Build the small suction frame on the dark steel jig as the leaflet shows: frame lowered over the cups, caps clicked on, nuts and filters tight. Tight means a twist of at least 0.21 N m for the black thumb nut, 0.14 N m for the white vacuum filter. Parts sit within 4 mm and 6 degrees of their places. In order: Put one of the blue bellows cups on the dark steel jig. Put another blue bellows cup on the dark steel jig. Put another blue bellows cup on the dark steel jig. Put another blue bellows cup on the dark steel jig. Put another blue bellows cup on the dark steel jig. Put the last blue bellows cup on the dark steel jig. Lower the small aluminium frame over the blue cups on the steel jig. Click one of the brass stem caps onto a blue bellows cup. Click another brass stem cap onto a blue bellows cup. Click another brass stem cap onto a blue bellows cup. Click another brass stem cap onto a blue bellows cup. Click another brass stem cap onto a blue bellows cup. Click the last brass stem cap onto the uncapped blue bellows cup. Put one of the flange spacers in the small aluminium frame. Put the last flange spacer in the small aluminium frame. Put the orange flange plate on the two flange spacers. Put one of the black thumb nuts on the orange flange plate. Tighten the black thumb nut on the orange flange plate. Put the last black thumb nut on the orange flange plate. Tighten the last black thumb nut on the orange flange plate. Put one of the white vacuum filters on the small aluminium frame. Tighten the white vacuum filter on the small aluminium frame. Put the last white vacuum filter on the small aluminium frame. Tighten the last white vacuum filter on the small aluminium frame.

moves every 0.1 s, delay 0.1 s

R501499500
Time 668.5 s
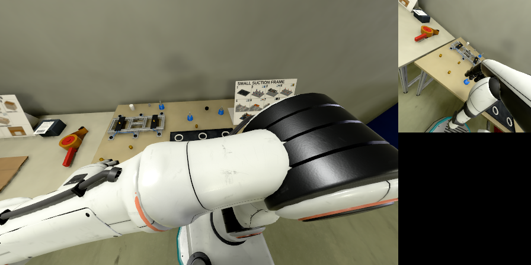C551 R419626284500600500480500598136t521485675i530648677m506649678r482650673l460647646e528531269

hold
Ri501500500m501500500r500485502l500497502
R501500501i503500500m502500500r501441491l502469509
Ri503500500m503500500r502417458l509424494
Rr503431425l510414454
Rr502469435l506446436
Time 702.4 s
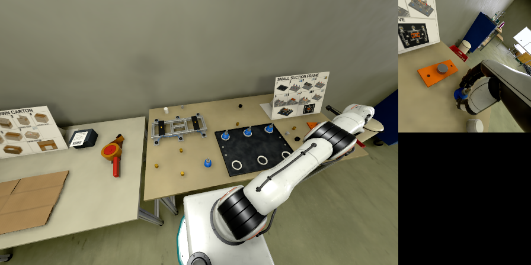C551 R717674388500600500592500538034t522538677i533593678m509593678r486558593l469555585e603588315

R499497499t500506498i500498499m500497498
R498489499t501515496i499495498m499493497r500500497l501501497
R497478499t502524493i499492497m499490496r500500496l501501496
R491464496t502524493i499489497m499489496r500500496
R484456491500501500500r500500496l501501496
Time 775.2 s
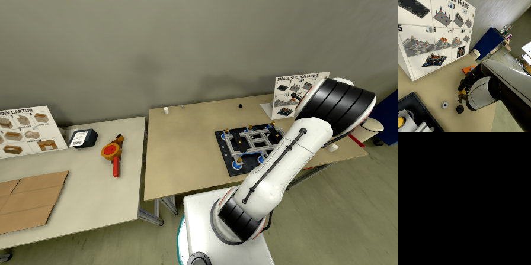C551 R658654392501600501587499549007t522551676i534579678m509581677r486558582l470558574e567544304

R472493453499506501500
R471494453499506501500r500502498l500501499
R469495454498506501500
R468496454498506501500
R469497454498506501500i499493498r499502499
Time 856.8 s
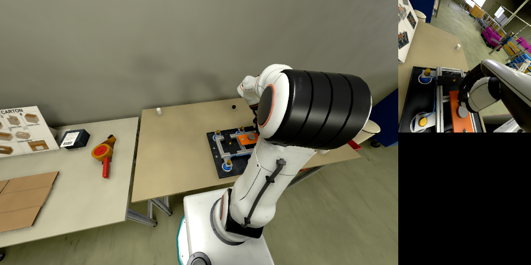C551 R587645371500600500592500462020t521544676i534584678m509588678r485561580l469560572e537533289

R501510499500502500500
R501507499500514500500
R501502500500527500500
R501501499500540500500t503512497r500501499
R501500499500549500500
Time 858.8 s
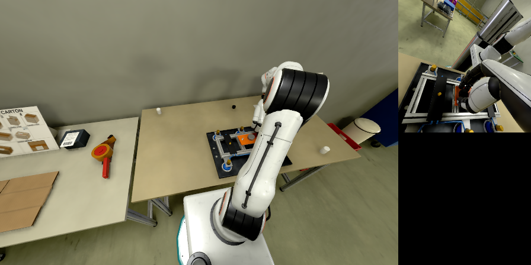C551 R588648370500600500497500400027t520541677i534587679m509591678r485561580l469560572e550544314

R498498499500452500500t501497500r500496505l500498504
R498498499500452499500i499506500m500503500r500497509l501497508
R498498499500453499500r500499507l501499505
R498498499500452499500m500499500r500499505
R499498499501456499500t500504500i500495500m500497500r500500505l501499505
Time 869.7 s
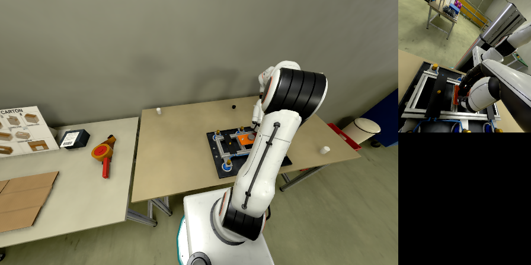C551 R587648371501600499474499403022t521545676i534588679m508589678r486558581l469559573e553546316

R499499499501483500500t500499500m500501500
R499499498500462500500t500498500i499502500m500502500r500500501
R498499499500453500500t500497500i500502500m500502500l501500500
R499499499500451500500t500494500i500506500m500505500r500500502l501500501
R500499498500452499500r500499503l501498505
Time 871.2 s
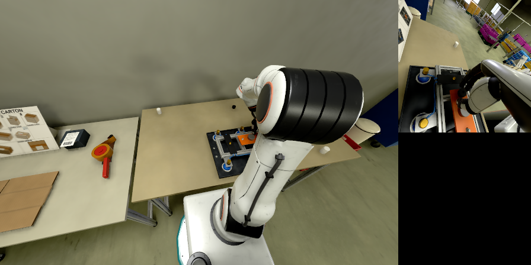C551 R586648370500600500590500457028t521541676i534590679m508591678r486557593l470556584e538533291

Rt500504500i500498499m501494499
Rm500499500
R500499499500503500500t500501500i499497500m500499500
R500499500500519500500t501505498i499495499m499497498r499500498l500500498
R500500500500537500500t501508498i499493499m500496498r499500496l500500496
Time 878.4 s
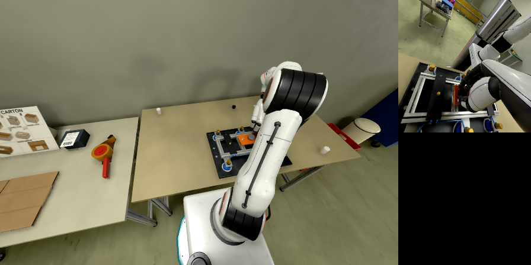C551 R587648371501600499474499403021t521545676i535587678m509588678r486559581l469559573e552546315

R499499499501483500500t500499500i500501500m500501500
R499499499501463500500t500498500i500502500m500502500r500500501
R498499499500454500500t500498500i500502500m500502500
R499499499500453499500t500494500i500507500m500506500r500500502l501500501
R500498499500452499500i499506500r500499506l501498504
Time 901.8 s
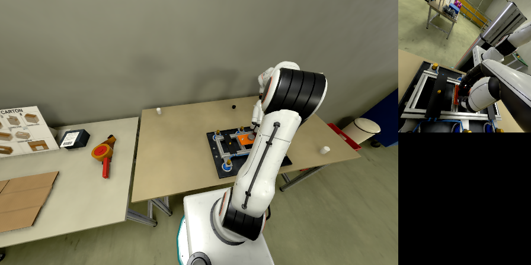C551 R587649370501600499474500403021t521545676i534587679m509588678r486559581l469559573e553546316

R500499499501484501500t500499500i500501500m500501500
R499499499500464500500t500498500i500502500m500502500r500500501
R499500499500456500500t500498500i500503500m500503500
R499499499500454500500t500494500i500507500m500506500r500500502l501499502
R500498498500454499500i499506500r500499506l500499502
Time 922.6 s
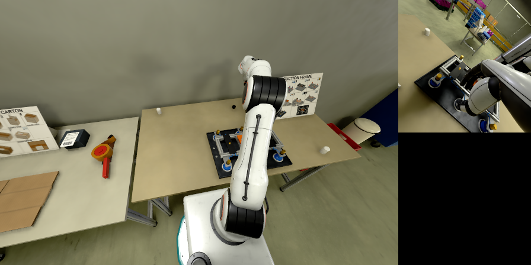C551 R581646404500600499544499410044t521534677i534599678m509599678r486557594l469555584e545560334

R495504531502481499500
R495504532502481499500
R495505532501482500500
R495506532501481500500
R495506532502481500500
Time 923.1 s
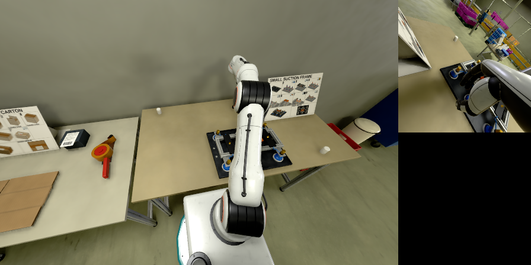C551 R579649420500600499569499428044t521534677i534599678m509599678r486557594l469555584e541566340

R495506531502481500500
R494505530502481499500
R494505530502481499500
R495505531502482500500
R496507531502482500500
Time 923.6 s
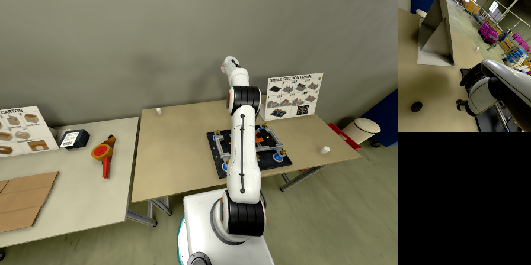C551 R575653437500600499590500456044t521534677i534599678m509599678r486557594l469555584e538573345

R495507531502481500500
R494506531502481500500
R494506531502481499500
R495509530501481499500
R495510528502482500500
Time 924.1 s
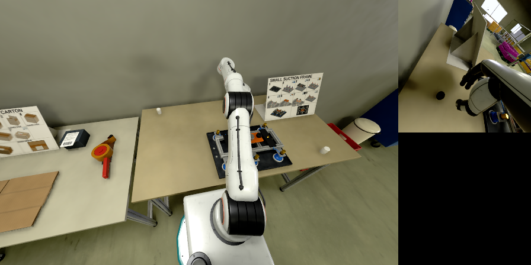C551 R572658455500600499600500491044t521534677i534599678m509599678r486557594l469555584e536584351

R496510523502484500500
R497509516502488500500
R498506509502493500500
R499501504
hold
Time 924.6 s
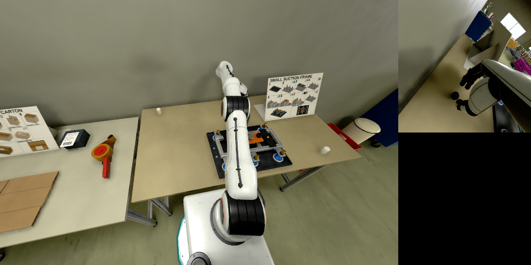C551 R570664464500600499599500512044t521534677i534599678m509599678r486557594l469555584e536588352

R500498500501499500500
hold
hold
R501505499
R501514499
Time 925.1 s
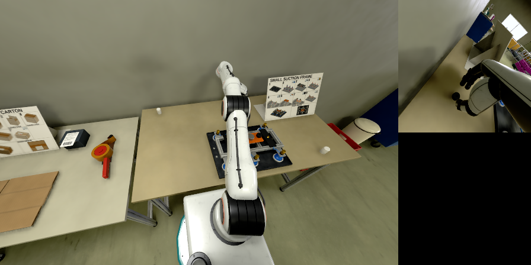C551 R570663465500600500599500513044t521534677i534599678m509599678r486557594l469555584e536587352

R501523499
R500526499t500501500i500498500m500498500
R500522498t500505500i500494500m500494500
R499515498
R499506499t500505500i500494500m500494500
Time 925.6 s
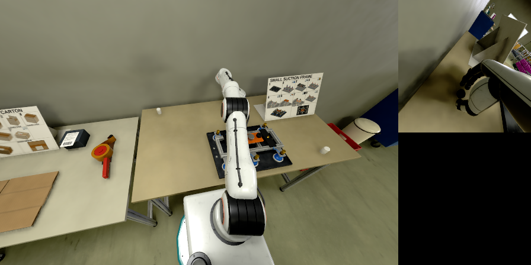C551 R571676464500600500599500513037t521537677i534595678m509595678r486557594l469555584e536591353

Rt500504500i500494500m500494500
Rt500504500i500494500m500494500
Rt500504500i500494500m500494500
Rt500504500i500494500m500494500
Rt500501500i500499500m500498500
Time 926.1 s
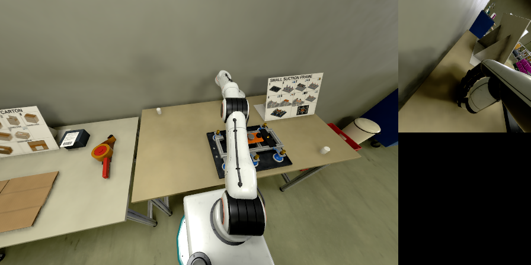C551 R570677464500600500599500513023t521542677i534587679m509587679r486557594l469555584e536591353

Rt501506498i499498499m499497498r500500498l501500499
Rt501512497i499496498m499496497r500500496l501501496
Rt501515496i499493498m499494497r500500496
R500491498500501500500i499493498r500500496l501501496
R500481497500503500500i499492498m500493498r500500496l501501497
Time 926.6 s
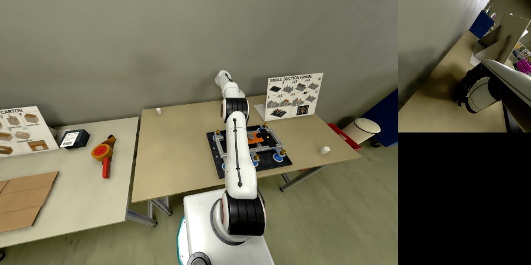C551 R570676464500600500599500513021t521544676i534586678m509586678r486557590l470556581e536590353

R500472487500507500500r500500496l501501497
R499469472500511500500r499501496l500501497
R497473460500513500500m500493497r499501496l500501497
R495482453499513500500
R495487450499513500500r500501496l500501497
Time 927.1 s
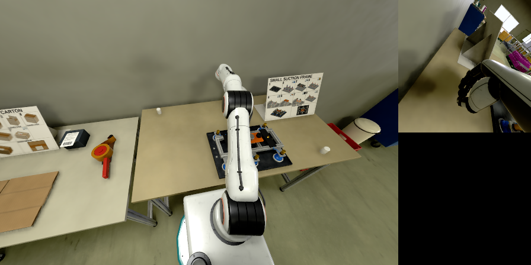C551 R570663452500600502600500496020t521544676i534585678m509585678r486558584l470558576e535572345

R496486449499513500500
R495484449498512500500
R494485450497512500500r500502498l500500499
R493485449498513500500
R494485448498513501500
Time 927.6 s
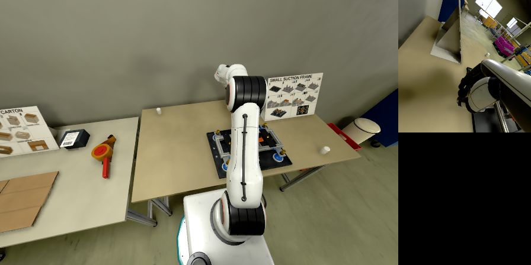C551 R567655425501600502596500473020t521544676i534585678m509585678r486560580l469559573e534553329

R495486448498513501500
R495487450498512500500
R495488450497512500500
R495487449498513500500
R495487448498513500500
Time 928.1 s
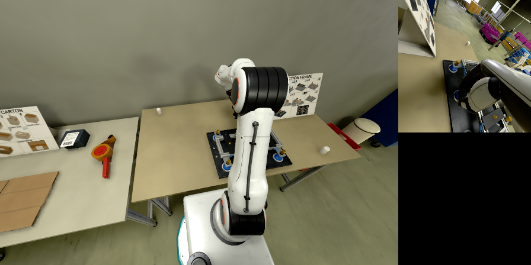C551 R564648398500600502587501452020t521544676i534585678m509585678r486560580l469559573e534541311

R495487449498513500500
R495488449498513501500
R496489448498513501500
R497495457498511500500
R497504472498509500500
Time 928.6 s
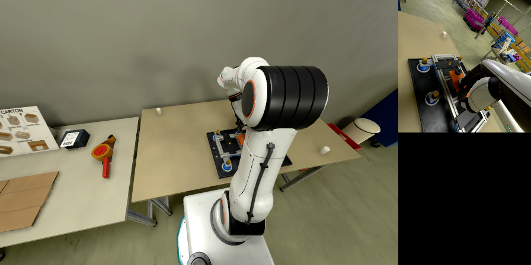C551 R562642374500600502575501434020t521544676i534585678m509585678r486560580l469559573e534535296

R498507485497506500500
R499504494
R500501499
hold
hold
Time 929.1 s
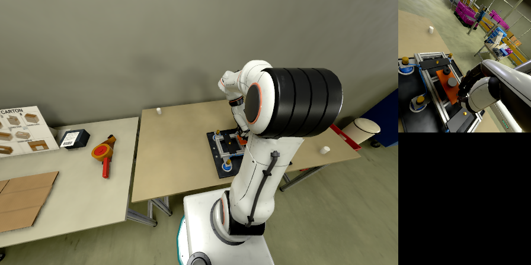C551 R561643366501600500569500428020t521544676i534585678m509585678r486560580l469559573e534534293

hold
hold
R500500499
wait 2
R502503499
R503506498
R503504498
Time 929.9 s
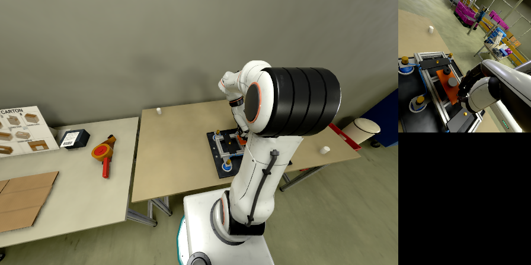C551 R562645366501600500569499428020t521544676i534585678m509585678r486560580l469559573e534534294

R501501499
R500505499
R500510499500502500500
R500508500500513500500t501512497m500494498r499501499
R501503500501526500500
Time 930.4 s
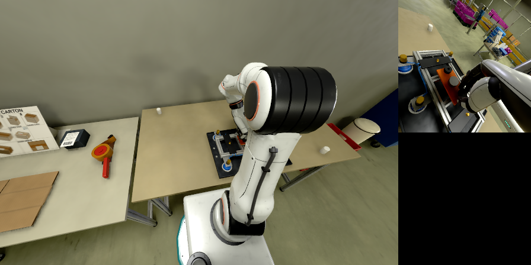C551 R562648365501600500563499422020t521544676i534585678m509585678r486561580l469559573e535535298

R501500500501535500500
R501500500500540501500
R501501500500541501500
R501501500500542501500
R501500500500541501500
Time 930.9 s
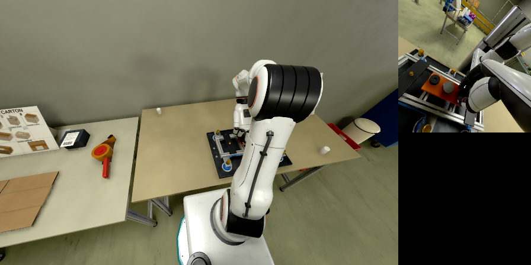C551 R562648365501600500502500400020t520544676i534585678m510586678r485561579l469559572e539539306

R501500500501541501500
R501500500501541500500
R501500500501538500500
R501500500501524501500
Rt503512497
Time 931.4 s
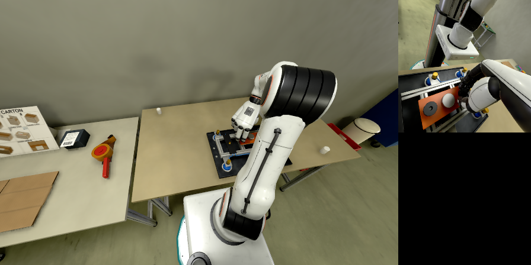C551 R562648366501600499435500424020t520544676i534585678m510586679r485561579l469559572e547540308

R501500500
hold
Rt502509498i498495498m499495498
R501500500501502500500t501503499i499498499m500498499
R501499500501503500500t500499500i500501500m500501500
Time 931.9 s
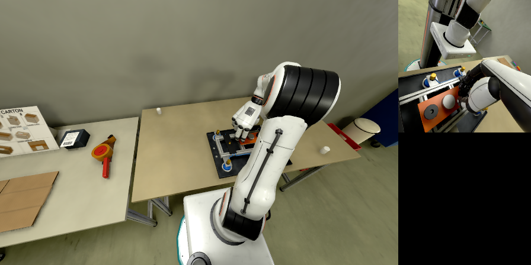C551 R562648366500600499432500426021t521544676i534586678m509586678r485561579l469559572e548540307

R501499500500502500500t500498500
R501499500500498500500t500498500i500501500m500502500
R501499500500480500500t500497500i500502500m500502500
R500499500501461499500t500495500i500507499m500507499r500499502l500499502
R499499500500453499500i500509499m500508499l500500504
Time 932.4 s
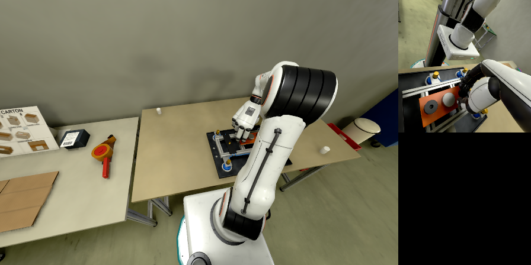C551 R562648366500600501454500411030t521539676i534590678m509591679r485561580l469559573e545540308

R500498500499451499500t500498500m500507499r500497508l501498504
R500498500499450499500t501500500i499502500m500502500r500498506l501498507
R499498500500451499500m500499500r500499504l501499505
R499498500500451499500r500500503l500501504
R499498499500454499500i500499500r500500503l501500502
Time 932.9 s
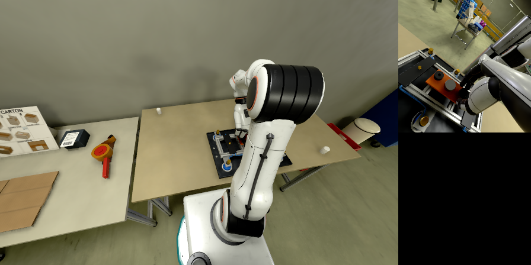C551 R562648366499600501536501407037t521538676i533596678m509596678r486558587l469557581e538538304

R499498499499472499500r500500503l501500502
Rr500500503
Rr500500503l500499502
Rt500502500i500499500m500497500r500499503l501498502
Rt500504500i500496500m500495500
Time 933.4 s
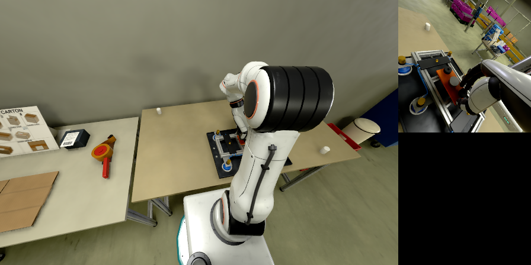C551 R562647366500600500565500424036t521538676i533595678m509595678r486557593l469556584e535535297

Rt500504500m500495500
Rt500504500i500496500m500495500
Rt500504500i500496500m500495500
Ri500496500m499500500
Rt500504500i500496500
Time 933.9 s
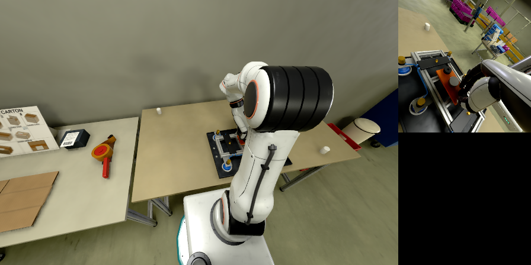C551 R562647366500600500565500424025t522543677i533589678m509590679r486557593l470555585e535535297

Rt500499500i500496500m500501499
R500500499501503500500t500501500i500501500m500499499
R500500499501520500500t500505499i500499500m500496499r500500499l500501499
R500500499500538500500t501510498i499497499m500494499r500500496l501500496
R501501500500546500500i499495499l501501496
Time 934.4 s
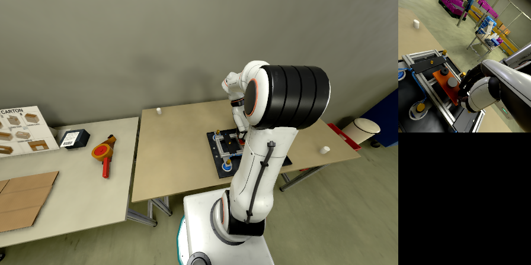C551 R562647366501600500540500408023t521545677i534588678m509590678r486557592l470556583e537537302

R501501499500548501500t501510497i499495498m500495498r500500496l501501496
R502500499500547501500t501510497i499494498m500494498r500500496l501501496
R502500499500548501500t501511497r500501496
R502500499501547501500r500501496l500501497
R501500499501544501500t501508498i499496499m500495498
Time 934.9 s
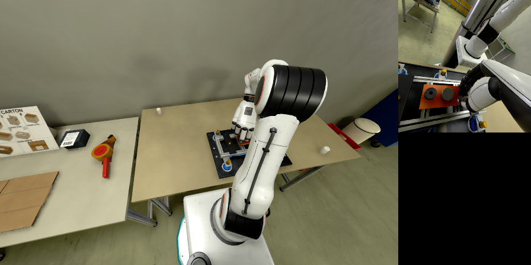C551 R562647366501600499461500408021t521546676i534587678m509589678r486557586l470557578e544540309

R501500499501529501500t501502499i500499499m500498499r500500501l500500501
R501500499501510501500t500499500i500501500m500501500
R500500499501484500500t500498500i500501500m500501500r500499502
R500500500501463500500t500498500i500502500m500502500
R499500501501453500500t500498500i500503500m500502500
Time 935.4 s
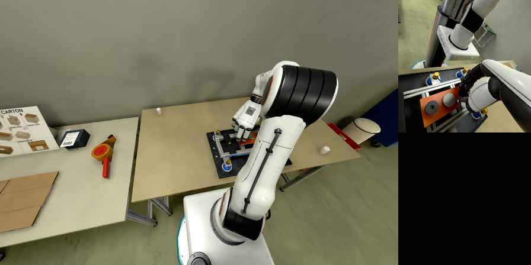C551 R563648366500600500446500416025t521544676i534588678m509591678r486557587l470557578e547540307

R499500500500451500500t500495500i500505500m500505500r500500501l501499501
R499499500499452499500i500505500m500505500r500500503l500500502
R499499500499452499500m500502500l500500502
R499499499500452499500r500500503l500500502
R499499498500455499500t501503500i500498500m500497500r499501505l500499504
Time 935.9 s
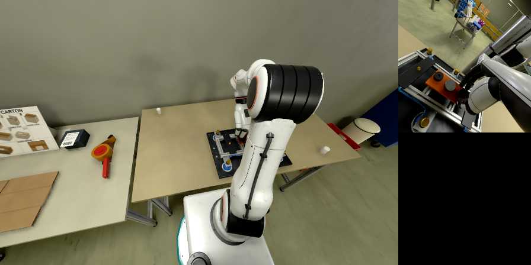C551 R562648366499600500533500406035t521539676i534595678m509596678r486556589l470557580e538538305

R499499499500471499500t501504500i500496500m500495500
R499499500500488499500m500495500
R500499500500497499500t500503500i500496500m500495500l501500501
Rt500503500i500496500m500495500
Rm500495500
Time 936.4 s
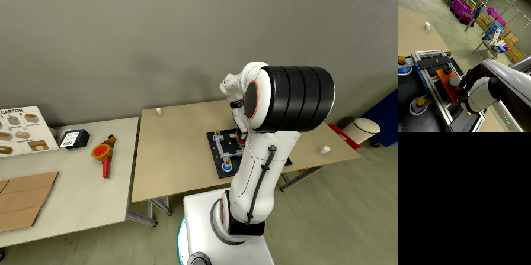C551 R562648366500600500565500424025t521543676i534589678m509590678r486557594l470556585e535535296

Rt500498500i500496500m500500499
Ri500496500
Ri500496500
R500500499500503500500t500503500i499500500m500497500r500500499
R500499499500520500500t501509498i499498499m500495499r500500497l500500497
R500499499500538500500t501513497i499496498m499493498r500500496l501500496
